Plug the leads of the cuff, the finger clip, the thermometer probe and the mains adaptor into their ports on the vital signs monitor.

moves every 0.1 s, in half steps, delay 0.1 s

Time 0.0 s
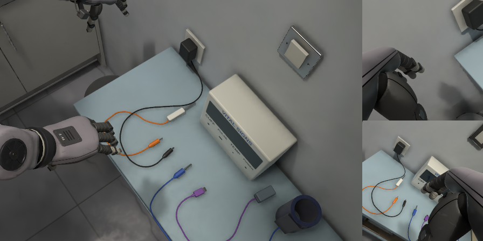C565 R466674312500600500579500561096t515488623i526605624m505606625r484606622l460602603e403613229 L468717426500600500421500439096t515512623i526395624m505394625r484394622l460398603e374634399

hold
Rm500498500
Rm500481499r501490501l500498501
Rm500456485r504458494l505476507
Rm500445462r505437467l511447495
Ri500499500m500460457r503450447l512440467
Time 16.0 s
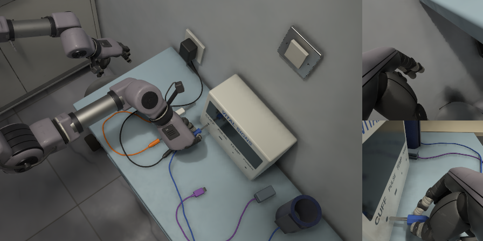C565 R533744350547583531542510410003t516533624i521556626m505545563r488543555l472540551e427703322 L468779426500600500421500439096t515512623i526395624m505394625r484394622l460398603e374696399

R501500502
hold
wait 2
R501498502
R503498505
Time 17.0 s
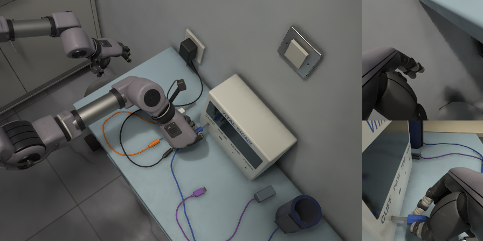C565 R534744352546583531543510410003t516533624i521556626m505545563r488543555l472540551e428702323 L468779426500600500421500439096t515512623i526395624m505394625r484394622l460398603e374696399

R506500506
R505500504
R501500502
hold
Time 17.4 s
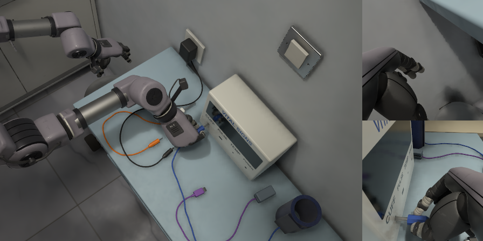C565 R535744352546583531543510410003t515532624i521556626m505545563r488543555l472540551e429701324 L468779426500600500421500439096t515512623i526395624m505394625r484394622l460398603e374696399

hold
R502500503
R506500506
R509500506
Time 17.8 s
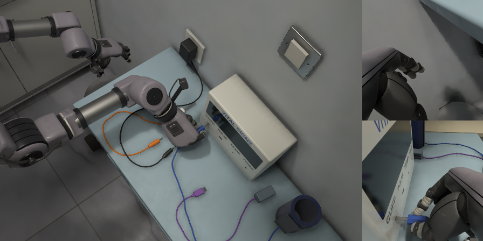C565 R535744353546583531543510410003t515533624i521556626m505545563r488543555l472541551e429701324 L468779426500600500421500439096t515512623i526395624m505394625r484394622l460398603e374696399

R510500508t504523492i498477489
R512498512t505526490i498474487
R515498512502500499500t506530487i498471484
R516498514t507533485i498468481
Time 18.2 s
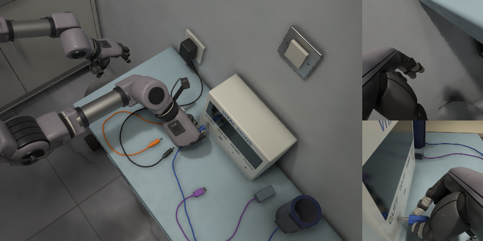C565 R536744353546583531543510410003t514533624i521556626m505545563r488543555l472541551e431700325 L467780426500600500421500439096t515512623i526395624m505394625r484394622l460398603e374696399

R512500512t507536482i497465478
R512500512t509537481i497464477
R515498512
R515498512t510537482
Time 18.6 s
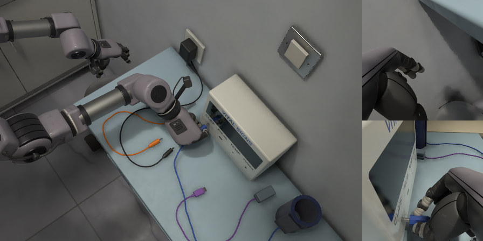C565 R537744354546583531542510410002t512534624i521555626m505545563r488543555l472541551e432699327 L467780426500600500421500439096t515512623i526395624m505394625r484394622l460398603e374696399

R515498512t507536482
hold
R515498512
hold
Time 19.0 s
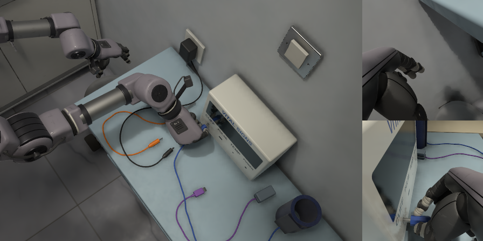C565 R538744354546583531542510410001t510534624i521555626m505545563r488543555l472541551e433698327 L467780426500600500421500439096t515512623i526395624m505394625r484394622l460398603e374696399

hold
hold
R510500513
Rt512536482
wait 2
R512500512
R512500509
R512502509t510535483
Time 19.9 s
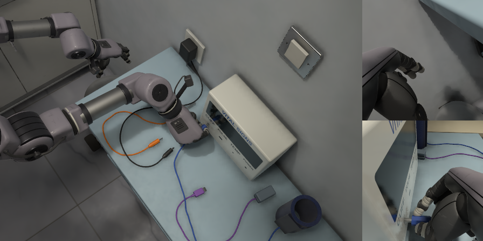C565 R538744354546583530542510410000t509535623i521555626m505545563r488543555l472541551e433698327 L467780426500600500421500439096t515512623i526395624m505394625r484394622l460398603e374696399

hold
R512504512
hold
R510502513
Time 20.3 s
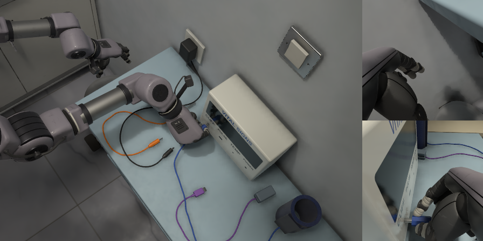C565 R538744354546583531542510410000t508534623i521555625m505545563r488543555l472541551e433698327 L467780426500600500421500439096t515512623i526395624m505394625r484394622l460398603e374696399

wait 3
R509502511
hold
hold
R508502509
R505500509
R503500505
R502500503
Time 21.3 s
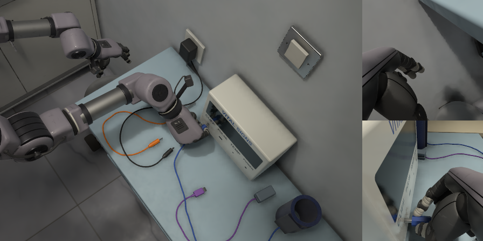C565 R538744354546583531542510410000t508534623i521555625m505545563r488543555l472541551e433698327 L467780426500600500421500439096t515512623i526395624m505394625r484394622l460398603e374696399

R501500502
R499500503
R498500501
hold
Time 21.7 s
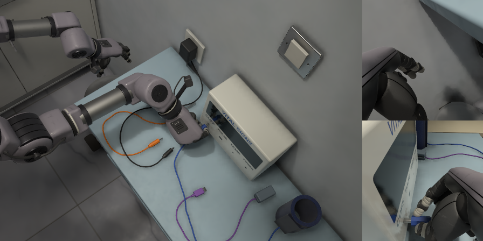C565 R538744354546583531542510410001t509534623i521555625m505545563r488543555l472541551e432699326 L468779426500600500421500439096t515512623i526395624m505394625r484394622l460398603e374696399

R496502500
R494502499
hold
hold
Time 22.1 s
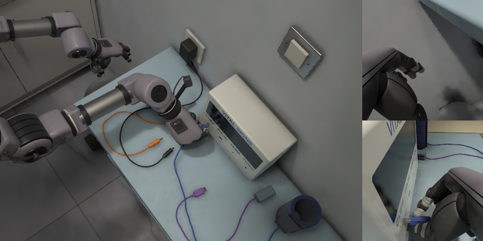C565 R538743354547583531542510410001t509534624i521555625m505545563r488543555l472541551e431699326 L468779426500600500421500439096t515512623i526395624m505394625r484394622l460398603e374696399

Rt507528489i498473485
Rt502510497i499490496
Rt500499500i500501500
hold
hold
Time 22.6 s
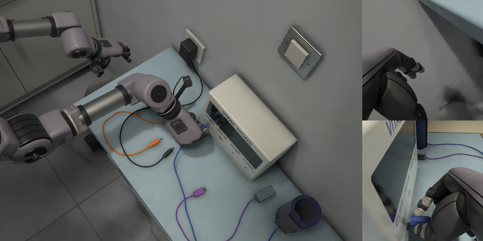C565 R538744354546583531542510410003t509533624i521556626m505545563r488543555l472541551e431699326 L468779426500600500421500439096t515512623i526395624m505394625r484394622l460398603e374696399

R499500498t500500499i500500499
Rt500498499i500502499
Rt502494500i501507500m500499503r500499503l500499502
Rt504492501i501511500m500499507r500497506l501498505
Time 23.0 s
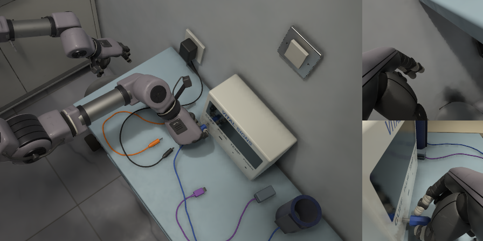C565 R537744354546583531543510410006t509531623i521558625m505545563r488543555l472541551e431700326 L468779426500600500421500439096t515512623i526395624m505394625r484394622l460398603e374696399

Rt504493501i501510500m500498507r500497507l501497506
Rt503497500m500500506r500498506l500498505
Ri500502500m500500505r500500504l500499504
Rt501500500r500500503
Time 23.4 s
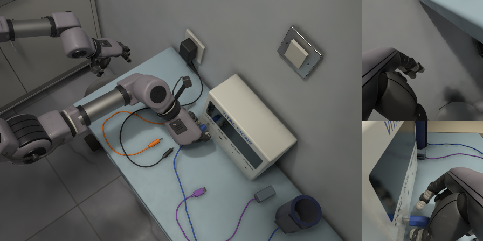C565 R537744354546583531543510410018t514523624i522569625m505543570r489540563l473537557e431700326 L468779426500600500421500439096t515512623i526395624m505394625r484394622l460398603e374696399

R497502499501504497500
R496502498503508493500
R493504497504510491500
R493504497503512489500
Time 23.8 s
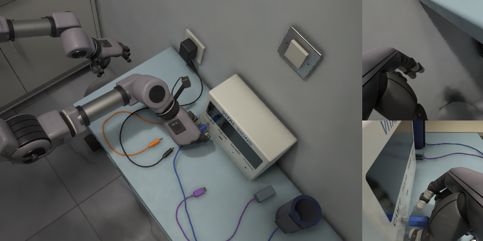C565 R537744354549582531540510409019t514523624i522569625m505543574r489540566l473537559e430700326 L468779426500600500421500439096t515512623i526395624m505394625r484394622l460398603e374696399

R493504497503514489500
R494504499504514488500
R494504499504512488500
R492504498503512489500
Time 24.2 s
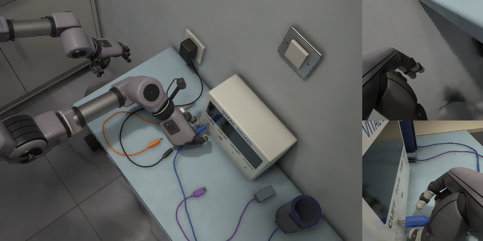C565 R536744353559576528532510406019t514523624i522569625m505543574r489540566l473537559e428701326 L468779426500600500421500439096t515512623i526395624m505394625r484394622l460398603e374696399

R493502497504510491500
R496502498503508493500
R499500498502506496500
hold
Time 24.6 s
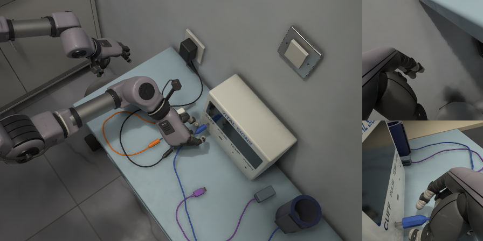C565 R535745352566571525525510404018t514523624i522569625m505543574r489540566l473537559e426702327 L468779426500600500421500439096t515512623i526395624m505394625r484394622l460398603e374696399

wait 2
Rt501503500i500498500
R498500501t501504500i500496500
R498498501t501504500
Rt500503500i500496500
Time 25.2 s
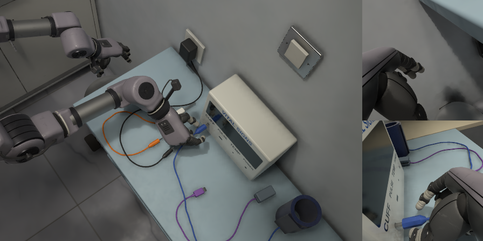C565 R535745352567571524524510404015t515525624i522568625m505543574r489540566l473537559e426702327 L468779426500600500421500439096t515512623i526395624m505394625r484394622l460398603e374696399

Rt500503500i500496500
Rt500503500i500496500
Rt500503500i500496500
Rt500503500i500496500
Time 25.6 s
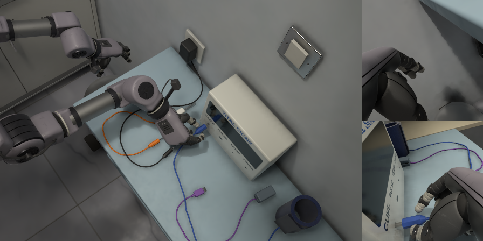C565 R535745353567571524524510404009t515529624i522563625m505543574r489540566l473537559e426702327 L468779426500600500421500439096t515512623i526395624m505394625r484394622l460398603e374696399

Rt500499500i500496500
Ri500496500
Ri500495500
Rt500507499i499494498
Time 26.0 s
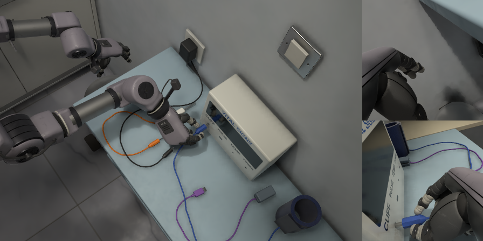C565 R535745353567571524524510404007t515529624i521558626m505543574r489540566l473537559e426702327 L468779426500600500421500439096t515512623i526395624m505394625r484394622l460398603e374696399

Rt502519495i499484493m500500498r500501498l500501498
Rm500500497r500500497l500500497
Rt502518494i499484493m500500497r500500497
Rt503517495m500500497r500500497l500500498
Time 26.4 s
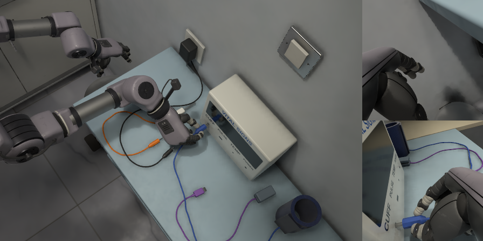C565 R535744353567570524524510404003t514531624i521556625m505543572r489541564l473538557e426702327 L468779426500600500421500439096t515512623i526395624m505394625r484394622l460398603e374696399

Rm500500497r500500497l500500498
Rm500500497r500500497l500500498
hold
Rm500500497r500501497l500501498
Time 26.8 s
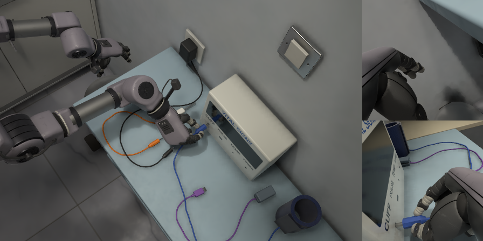C565 R535744353567571524524510404003t514532624i521556625m505543568r489540560l473537555e426702327 L468779426500600500421500439096t515512623i526395624m505394625r484394622l460398603e374696399

hold
R500500500m500500497r500501498l500501498
R501498502
Rm500501498r500501499l500501498
R504498502
R505500504
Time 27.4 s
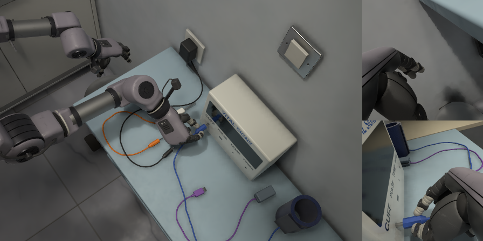C565 R535744353567571524524510403003t514532624i521556625m505544564r488542557l473539552e426702327 L468779426500600500421500439096t515512623i526395624m505394625r484394622l460398603e374696399

R506500506t505519494i499483492m500501499r500501499l500501500
R506500506t505522492i498479490
Rt506526490i498476487
Rt507529488i498473485
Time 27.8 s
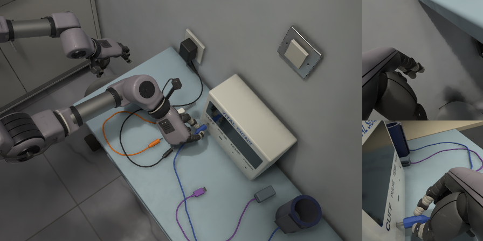C565 R535744353567571524524510403003t513533624i521556625m505545563r488543556l472540551e427701328 L467780426500600500421500439096t515512623i526395624m505394625r484394622l460398603e374696399

Rt508532486i498470482
Rt508535483i497467479
R506500506
R509502506t509534483
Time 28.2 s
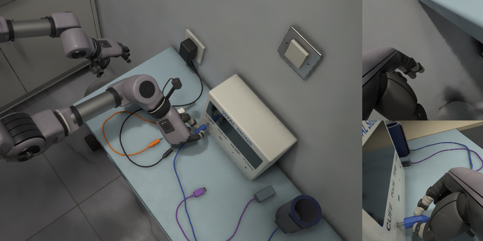C565 R535744353567571524524510403002t513534624i521555625m505545562r488543555l472540551e427701328 L467780426500600500421500439096t515512623i526395624m505394625r484394622l460398603e374696399

R509502506
R510502508
R514504510
R514502510
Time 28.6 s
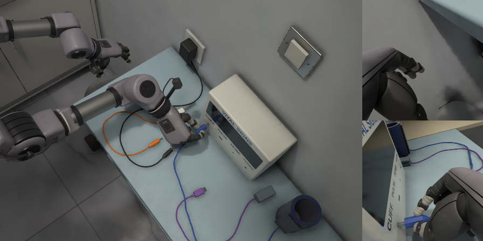C565 R535744353567571524524510403001t512534623i521555625m505545562r488543555l472540551e428701328 L467780426500600500421500439096t515512623i526395624m505394625r484394622l460398603e374696399

R514502510t508533484i498468480
hold
hold
hold
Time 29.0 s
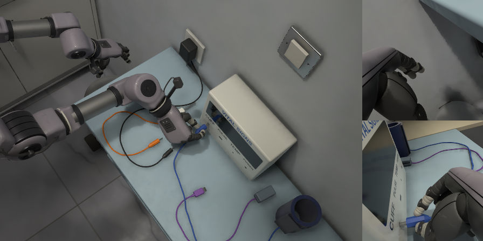C565 R536744354567571524524510403000t509535623i521555624m505545562r488543555l472540551e428700329 L467780426500600500421500439096t515512623i526395624m505394625r484394622l460398603e374696399

hold
R509504506499494498500
R507502503499488498500
R506502501500484500500
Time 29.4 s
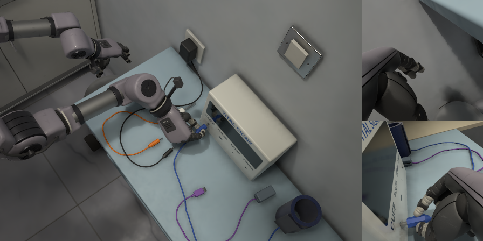C565 R536744354567570524525510404000t509536622i521555624m505545562r488543555l472540551e428700328 L467780426500600500421500439096t515512623i526395624m505394625r484394622l460398603e374696399

R504504500500484500500
R502504499500482500500
R499502498500482500500
R499502498500484500500
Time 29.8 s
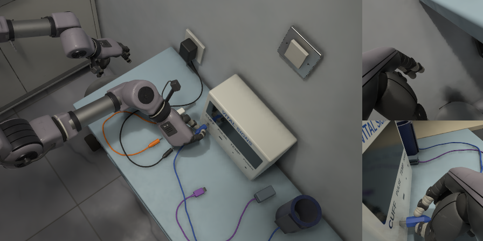C565 R536744353564570532535510407000t510535623i521554624m505545562r488543555l472540551e426703324 L468779426500600500421500439096t515512623i526395624m505394625r484394622l460398603e374696399

R496502498498486501500
R493502497t508534483i497470481
R493502497
R492504495500498500500
